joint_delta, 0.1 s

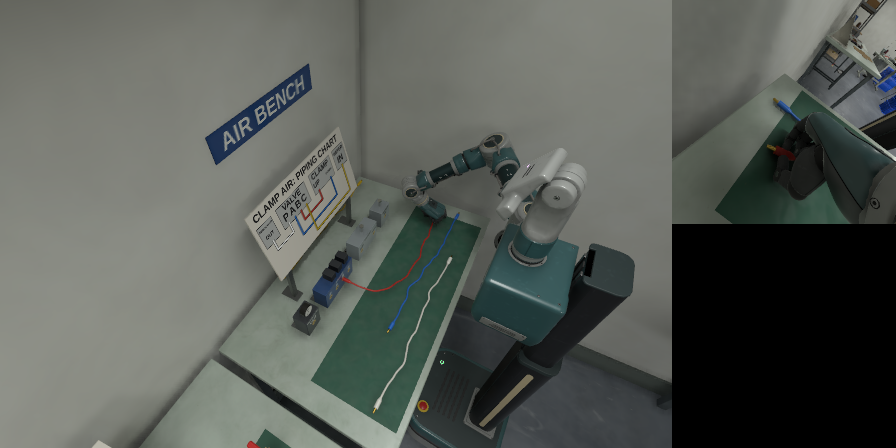R joints 92 64 -124 95 -87 96 22, 374 -411 -3, 3 -16 -99, -98 -19 0, 0, tips 18 35 106, 19 56 108, 7 44 67, -10 40 59, -21 39 53. Torso joints 683. Base. Camera 124 609 1081, 41 -54 -74, -84 -54 -7

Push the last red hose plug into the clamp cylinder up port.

R519499510529505527514501t502519489i504482488m500500498r500501498l500501499 B500500500
